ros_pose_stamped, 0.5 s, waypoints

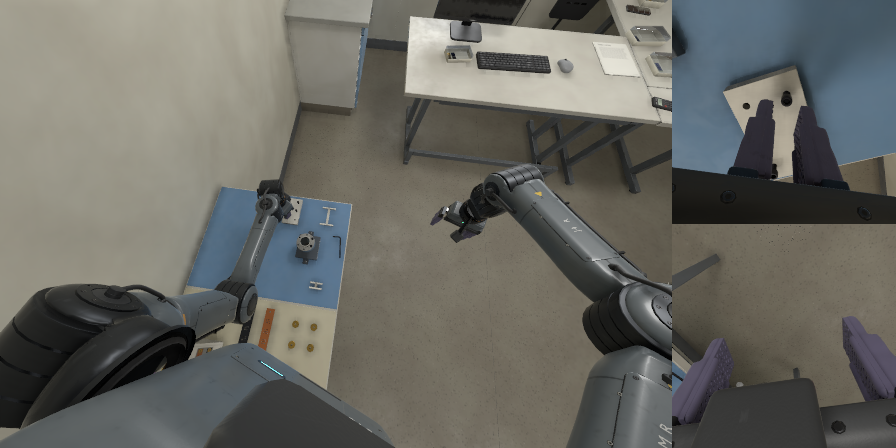R 587 -195 233, 0 0 -100, 0 -100 0, 94. L 417 380 55, 0 -1 -100, 15 99 -1, 20. Base. Camera 207 25 933, 29 16 -94, 47 -88 0
right_pose: {position: {x: 0.5869, y: -0.1948, z: 0.2326}, orientation: {x: -1.000, y: 0.000, z: 0.000, w: 0.000}}
right_gripper: {position: 0.0940}
left_pose: {position: {x: 0.4167, y: 0.3801, z: 0.0546}, orientation: {x: -0.077, y: -0.997, z: 0.003, w: 0.000}}
left_gripper: {position: 0.0199}
base: {forward: 0.0000, left: 0.0000, turn_left: 0.000}

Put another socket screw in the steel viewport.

right_pose: {position: {x: 0.5867, y: -0.1948, z: 0.2325}, orientation: {x: -1.000, y: 0.000, z: 0.001, w: 0.000}}
left_pose: {position: {x: 0.4151, y: 0.3812, z: 0.0373}, orientation: {x: -0.077, y: -0.997, z: 0.002, w: -0.001}}
base: {forward: -0.0002, left: 0.0000, turn_left: 0.000}
